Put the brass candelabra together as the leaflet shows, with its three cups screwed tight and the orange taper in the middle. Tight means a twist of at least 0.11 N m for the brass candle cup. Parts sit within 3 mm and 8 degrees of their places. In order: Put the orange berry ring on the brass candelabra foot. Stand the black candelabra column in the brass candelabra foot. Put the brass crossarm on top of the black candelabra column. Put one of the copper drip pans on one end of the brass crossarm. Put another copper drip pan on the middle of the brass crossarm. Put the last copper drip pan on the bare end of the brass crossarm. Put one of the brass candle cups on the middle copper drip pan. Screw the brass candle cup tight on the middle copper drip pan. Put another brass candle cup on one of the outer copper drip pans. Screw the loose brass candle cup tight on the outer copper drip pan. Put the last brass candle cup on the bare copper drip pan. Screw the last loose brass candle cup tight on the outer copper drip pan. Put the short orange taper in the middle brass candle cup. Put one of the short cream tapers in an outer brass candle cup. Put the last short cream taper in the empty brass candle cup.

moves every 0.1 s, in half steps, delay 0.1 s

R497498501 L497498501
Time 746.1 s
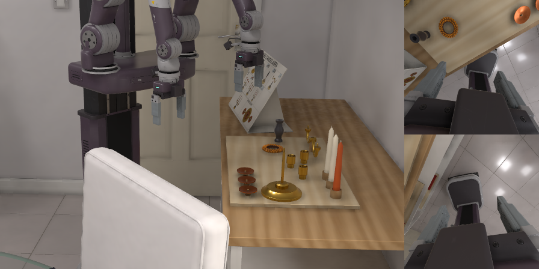C518 R477636705499600500430500428094e457514717 L544619747500600500430500428094e512509779

B502498500
B507492500
B514485500
B522477500
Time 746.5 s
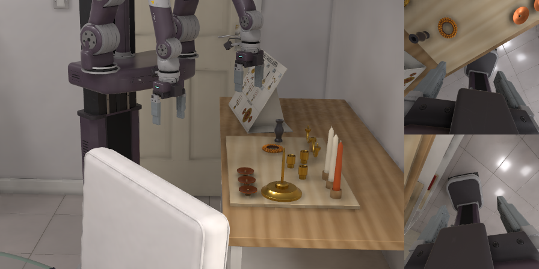C518 R477636704499600500430499428094e456514716 L544618745500600499430499428094e512509778

B529470500
B535463500
B539458500
B543454500
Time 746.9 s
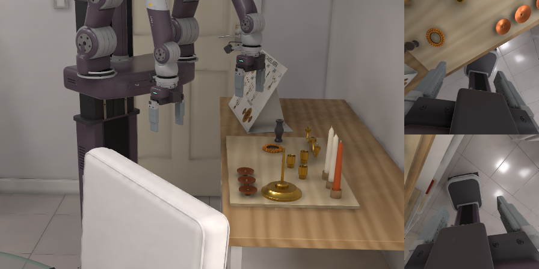C518 R477636681499600500430500428094e456514693 L544619723500600500430500428094e512509755

B546451501
B548449501
B548449500
B547450500
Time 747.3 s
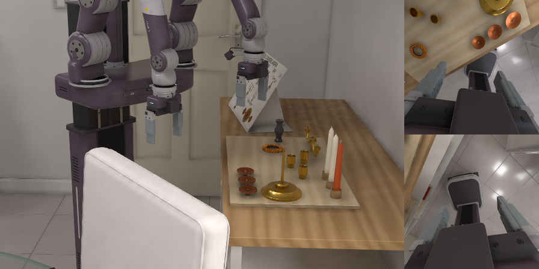C518 R477636652499600500430500428094e456514664 L543619694500600500430500428094e512509726

B545452500
B542455500
B537460500
B532466500
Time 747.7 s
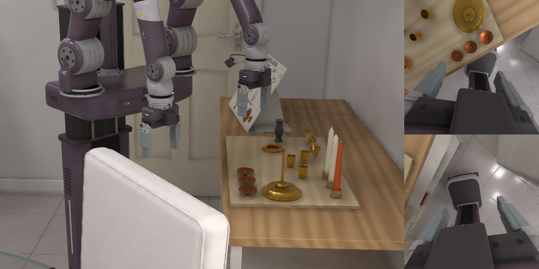C518 R476636626499600501430500428094e455514638 L543619667500600500430500428094e511509701

R500498506 B526472500
B519479500
B512488500
hold
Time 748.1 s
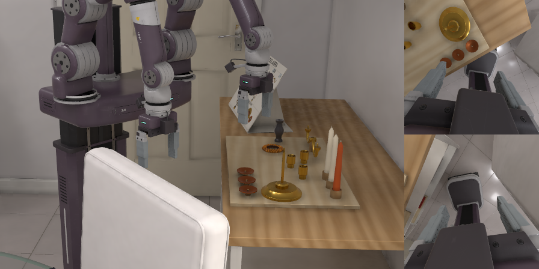C518 R476636613499600501430500428094e455514627 L542619655500600500430500428094e510509689

hold
hold
hold
hold
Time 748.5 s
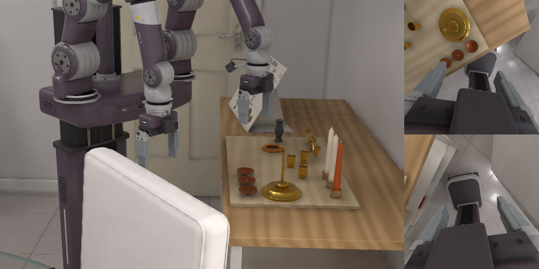C518 R476636614499600500430500428094e455514626 L542618656500600500430500428094e511509688

hold
hold
hold
L500500506
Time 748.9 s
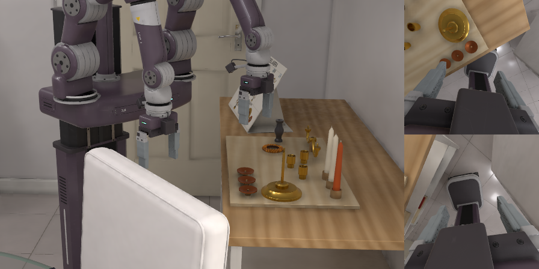C518 R476636613499600501430500428094e455514625 L543619655500600500430500428094e511509688

L502508522501502503500
L507518543503502503500
L514528571506504507500
L520536591510506508500
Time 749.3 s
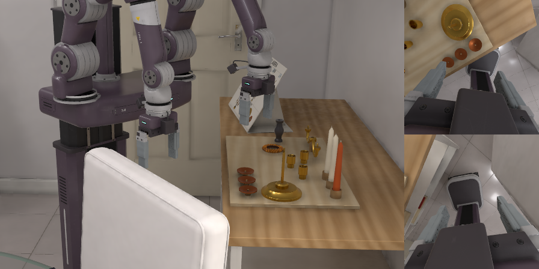C518 R476636613499600501430500428094e455514625 L544621661498600501430499429094e513509689

L522542602512508509500
L521544604512508509500
L521542604512508509500
L519542603514508509500
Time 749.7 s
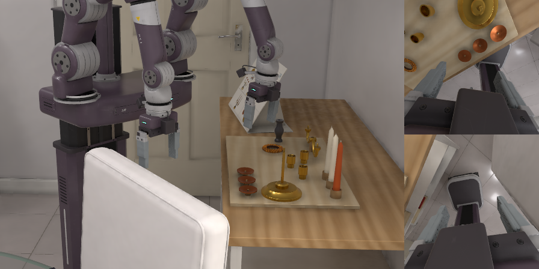C518 R476636613499600501430500428094e455514625 L549630682491599508426499433094e522513693

L521542604515508510500
L522542602515510510500
L522542602515510510500
L522544602516510508500
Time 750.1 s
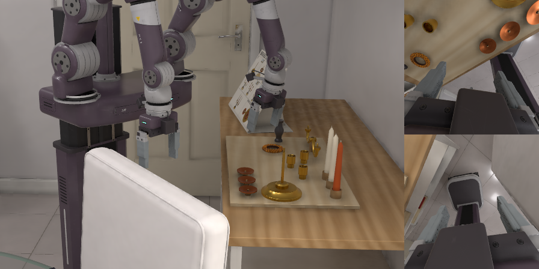C518 R476636613499600500430500428094e455514625 L554640703483597518422498438094e533521700

L522544602518510509500
L522542602518510509500
L524542603516508508500
L523544600517508506500
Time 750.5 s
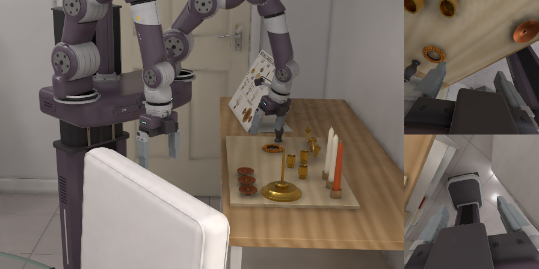C518 R476636613499600500430500428094e455514625 L560650727477592531418498443094e546534712

L523544600517510506500
L523544600515510506500
L523546598515508506500
L523546594515508506500
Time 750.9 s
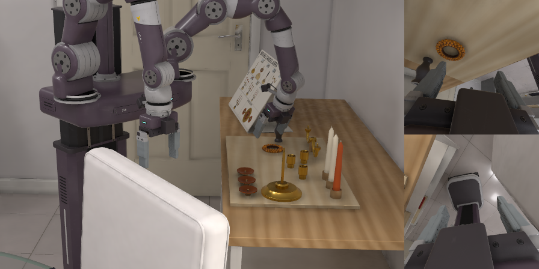C518 R476636614499600500430500428094e455514625 L564659746474588540415498447094e551543720

L520540578512508502500
L515534557508506501500
L506518530
hold
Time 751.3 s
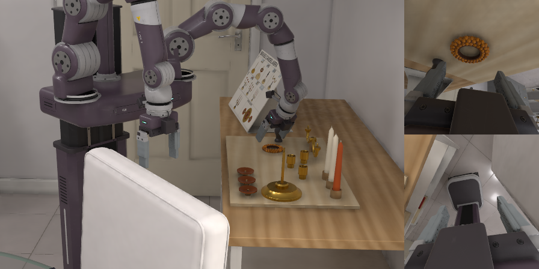C518 R476636614499600500430500428094e455514625 L568668761472584546413498451094e555557729

L500498500
L500498500
L500502500
L504516501
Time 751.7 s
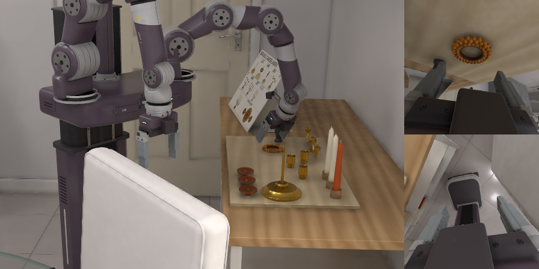C518 R476636613499600500430500428094e455514625 L568668761473584547413499451094e555557729

L508532501
L506538500
L503532499
L498518499
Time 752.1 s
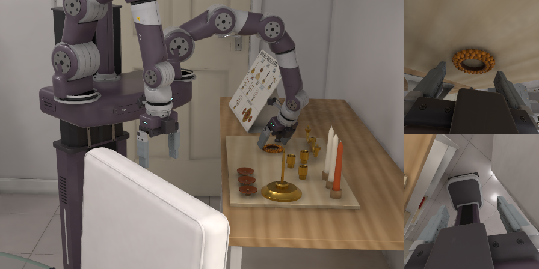C518 R476636614499600500430500428094e455514625 L570675761473584547413499451094e557563729

hold
hold
L498498499501500498460
L498498499500500500460
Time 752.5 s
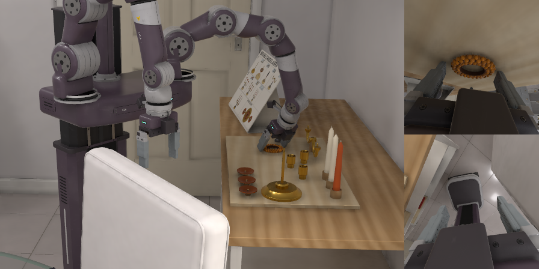C518 R476636614499600500430500428094e455514625 L570677761473584547413500451089e557565729

L498498499500500500460
L497496501500500500490
L497496501500500500490
L497488501500500500490
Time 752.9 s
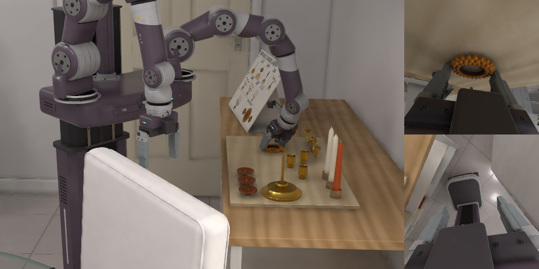C518 R476636614499600500430500428094e455514625 L570676761473584547413499451076e557565729

L498478499
L498468499
L498466499
L496476500
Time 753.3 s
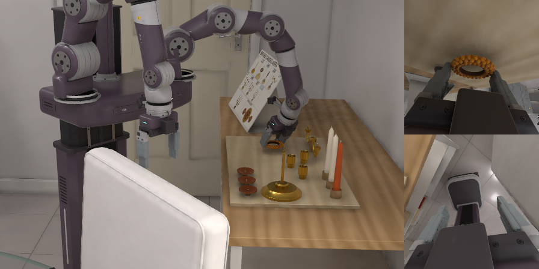C518 R476636614499600500430500428094e455514625 L570671761473584547413500451076e556560729

hold
hold
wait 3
L496496499
L496494499
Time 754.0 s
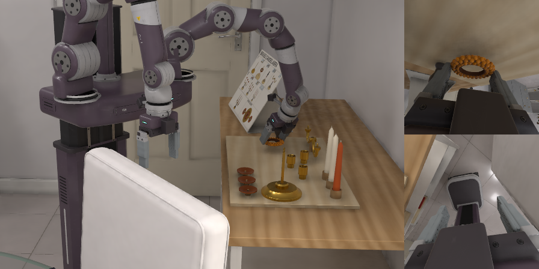C518 R476636614499600500430500428094e455514625 L570670761473584547413499451076e556559729

hold
hold
hold
L497484484501506498500
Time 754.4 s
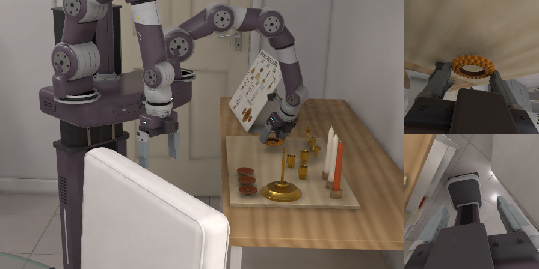C518 R476636614499600500430500428094e455514625 L570670761473584547413499451076e556559729

L497468463501512498500
L497456435500518500500
L495450415499524502500
L495450404499528502500
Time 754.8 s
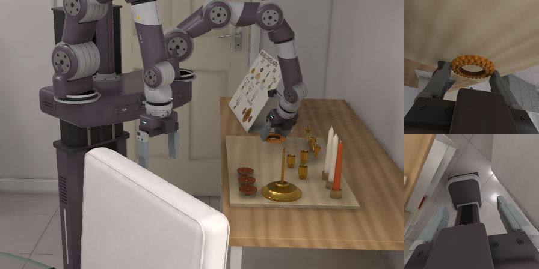C518 R476636614499600500430500428094e455514625 L570663751479584550408500460076e555553722

L496450402499530502500
L496454401499534502500
L497454399500534500500
L495456398500536500500
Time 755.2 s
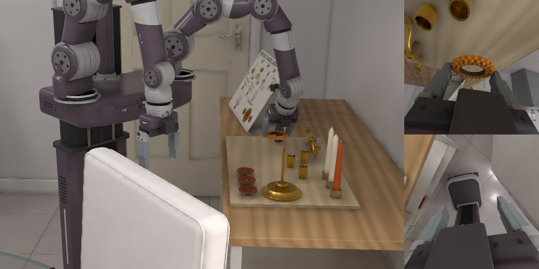C518 R476636613499600500430500428094e455514625 L569652727493584554401500486076e547540702

L495456398497536501500
L497458399497536501500
L498460397499536502500
L498462395500536500500
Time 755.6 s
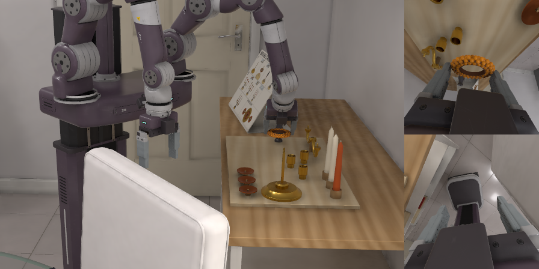C518 R476636613499600500430500428094e455514625 L569643706507584554401500513076e538533688

L499462393498536499500
L497464392497536501500
L497466392499534502500
L497472392500530500500
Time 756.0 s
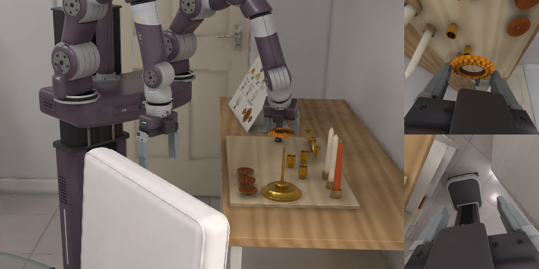C518 R476636613499600500430500428094e455514626 L568637686519584551406500535076e531529680

L497480394500528500500
L499498412498524499500
L498512437498516499500
L498512470
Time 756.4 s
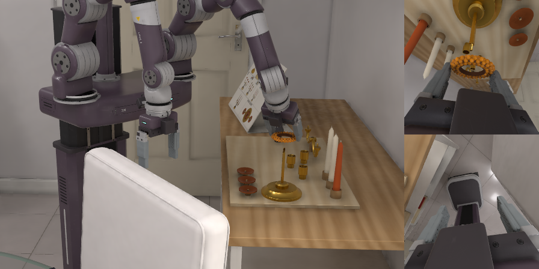C518 R476636613499600500430500428094e455514626 L568635666528584547414500552076e525530670

L499504491498504499500
hold
hold
hold
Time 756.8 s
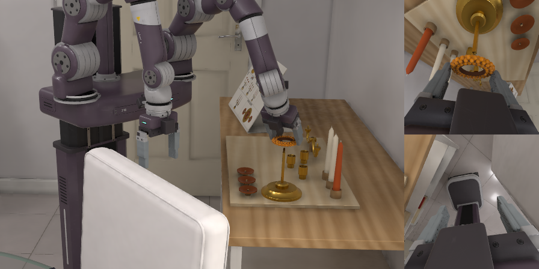C518 R476636613499600500430500428094e455514626 L568636664530584545416501554076e524531668

hold
hold
L499498502
hold
L499498502
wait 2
L498514499
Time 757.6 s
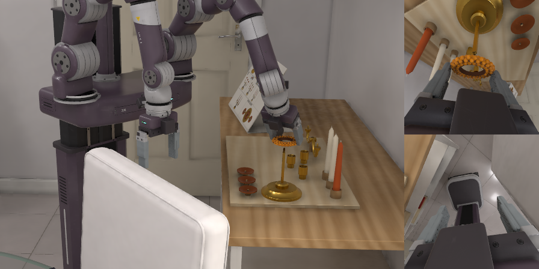C518 R476636613499600500430500428094e455514626 L568636664530584545416500554076e524531668

L497532497
L497552497
L496566499
L497576501
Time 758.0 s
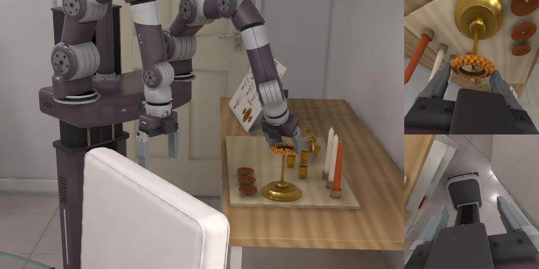C518 R476636613499600500430500428094e455514626 L568646663529584546416500554076e527539664

L497580503
L497580501
L497578501
L497560501
